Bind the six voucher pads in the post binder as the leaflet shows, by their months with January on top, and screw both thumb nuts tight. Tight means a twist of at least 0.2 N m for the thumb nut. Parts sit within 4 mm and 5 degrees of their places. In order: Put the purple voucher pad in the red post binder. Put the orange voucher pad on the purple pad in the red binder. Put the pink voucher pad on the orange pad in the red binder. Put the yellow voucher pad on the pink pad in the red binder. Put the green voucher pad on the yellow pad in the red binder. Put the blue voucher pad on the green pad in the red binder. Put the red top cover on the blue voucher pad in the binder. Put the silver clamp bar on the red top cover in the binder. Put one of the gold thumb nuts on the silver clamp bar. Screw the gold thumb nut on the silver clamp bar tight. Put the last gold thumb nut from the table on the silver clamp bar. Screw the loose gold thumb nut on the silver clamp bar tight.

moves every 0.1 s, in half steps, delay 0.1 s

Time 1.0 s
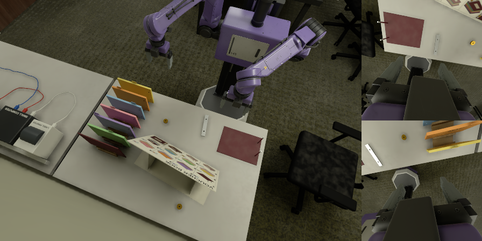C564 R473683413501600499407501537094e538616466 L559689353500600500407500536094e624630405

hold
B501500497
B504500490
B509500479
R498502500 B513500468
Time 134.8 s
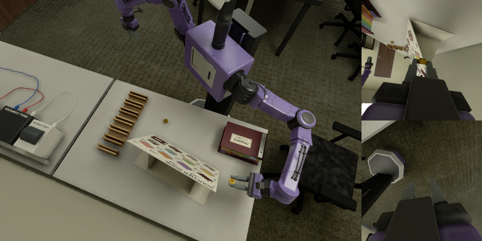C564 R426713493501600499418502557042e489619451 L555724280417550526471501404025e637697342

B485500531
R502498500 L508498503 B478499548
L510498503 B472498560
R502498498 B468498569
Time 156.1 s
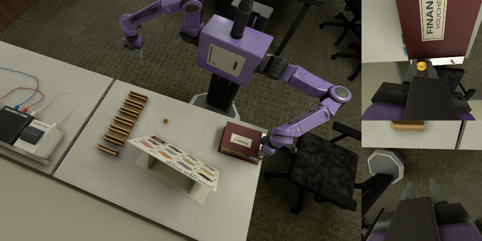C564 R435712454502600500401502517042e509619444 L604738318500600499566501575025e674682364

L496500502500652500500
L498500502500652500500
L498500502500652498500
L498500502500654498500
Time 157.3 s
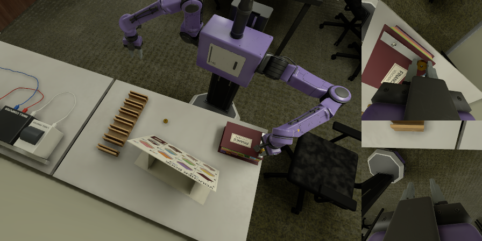C564 R435713454502600500401502517042e509619444 L604738319500600500515500401025e674682364

hold
L500500500500500500515
L500500500500500500511
hold
hold
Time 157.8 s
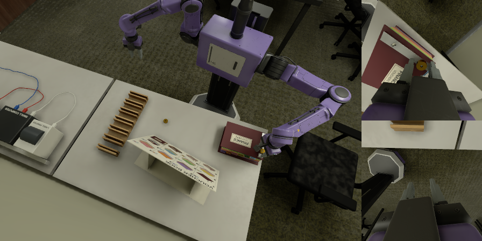C564 R435713454502600500401502517042e509619444 L603738319500600500515500401036e674682364

L500500500500496500500
L500500500500460500500
L500500500500412500500
L500500500500372500500
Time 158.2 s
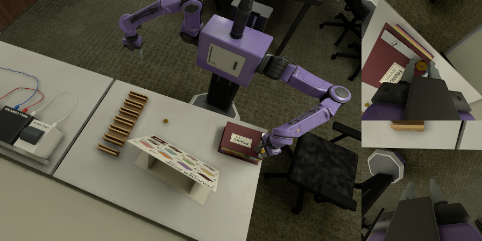C564 R435713454502600500401502517042e509619444 L603738319500600500525500403036e674682364

L500500502500352500500
L500500502500348500500
L500500500500346500500
L500498500500346500500
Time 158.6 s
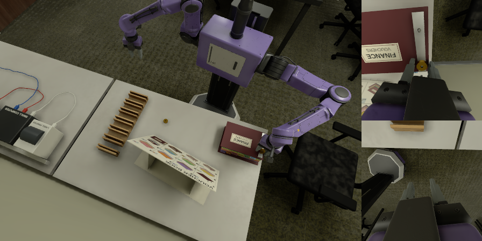C564 R435713454502600500401502517042e509619444 L603738319500600500588501453036e674682364

L500500500500346500500
L500500500500346500500
L500500500500346500500
L500498500500346500500
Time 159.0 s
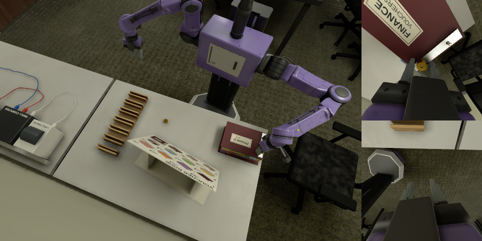C564 R435713454502600500401502517042e509619444 L603738318499600500592501539036e674682364

L500500500502346500500
L500500500500346500500
L500500500500346500500
L500500500500346500500
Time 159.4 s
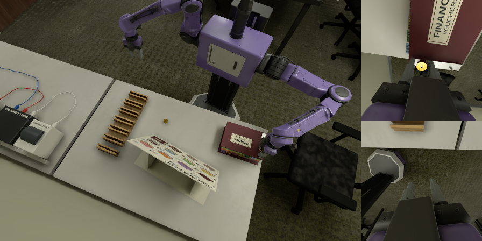C564 R435713454502600500401502517042e509619444 L604738318500600499528501596036e674681364

L500498500500346500500e498502496
L500498500500346500500
L500500500500346500500
L500500500500346500500
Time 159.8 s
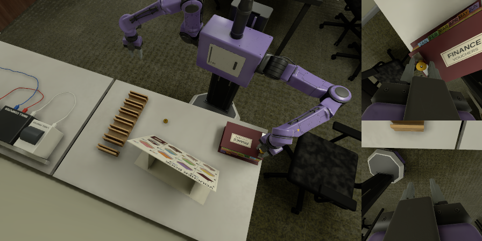C564 R435713454502600500401502517042e509619444 L604738318500600499443501582036e674682364

L500500500500346500500
L500498500500346500500
L500500502500346500500
L500498500500346502500
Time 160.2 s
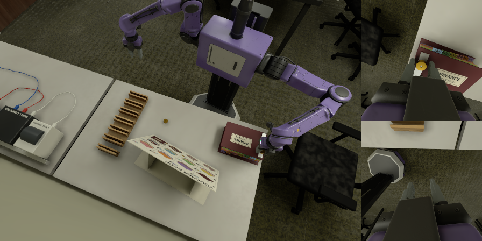C564 R435713454502600500401502517042e509619444 L604738319501600500400501508036e674681364

L500500500500346502500
L500500500500346500500
L500500500500348500500
L500500500500386500500
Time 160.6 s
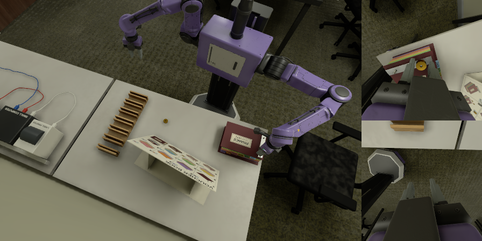C564 R435713454502600500401502517042e509619444 L604738319501600500431501428036e674681364

L500500500498434500500
hold
hold
hold
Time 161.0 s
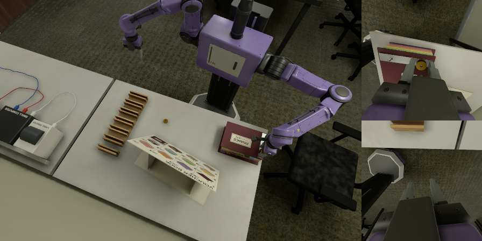C564 R435713454502600500401502517042e509619444 L604738319501600500465500406036e674681364

hold
hold
L500500500500500500464
hold
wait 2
